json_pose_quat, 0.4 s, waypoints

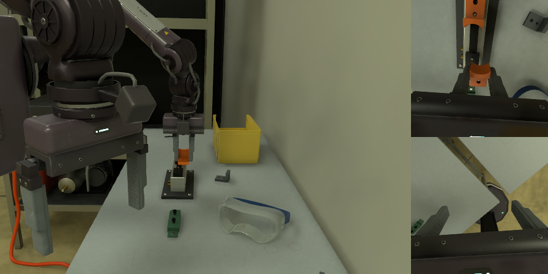R 441 48 254, 0 0 -100, 0 -100 0, 110. L 133 543 112, 0 0 -100, 77 64 0, 30. Base. Camera 751 -150 460, -59 75 -30, 78 62 2
{"right": {"position": [0.441, 0.048, 0.254], "rotation": [0.001, 1.000, 0.000, -0.001], "gripper": 0.110}, "left": {"position": [0.133, 0.543, 0.112], "rotation": [0.002, -0.424, -0.906, 0.000], "gripper": 0.030}, "base": [0.000, 0.000, 0.000]}

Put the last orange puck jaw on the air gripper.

{"right": {"position": [0.441, 0.047, 0.254], "rotation": [0.001, 1.000, 0.000, 0.000]}, "left": {"position": [0.114, 0.544, 0.095], "gripper": 0.001}}
